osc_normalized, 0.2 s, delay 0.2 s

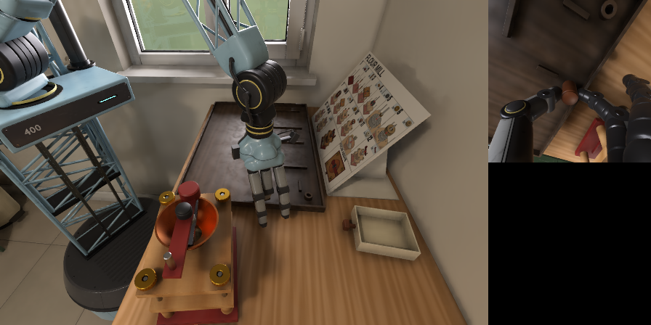R 684 218 899, 2 -2 -100, 82 -58 3, 21, tips 0 -23 175, 30 95 176, 0 21 177, -30 101 174. Camera 912 -141 1364, -46 60 -66, 81 59 -3

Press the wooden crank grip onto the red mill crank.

[0.000, -0.005, 0.063, 0.000, 0.000, 0.000, 0.91, 0.000, 0.000, 0.000, 0.000, 0.000, 0.000, 0.000, 0.000, 0.000, 0.000, -0.018, 0.007]
